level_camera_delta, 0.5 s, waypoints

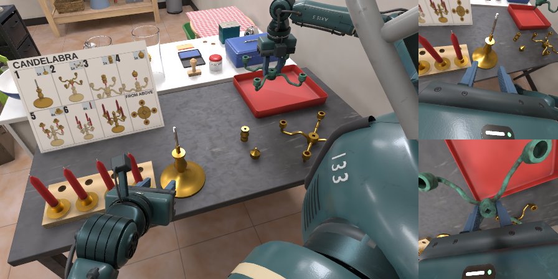R 200 468 780, 0 100 0, 99 0 15, 35. L -118 448 312, 12 57 81, 99 0 -14, 44. Base. Camera 635, -2 71 70, 100 3 0

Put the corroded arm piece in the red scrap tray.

R566585598500488499465 L500500500
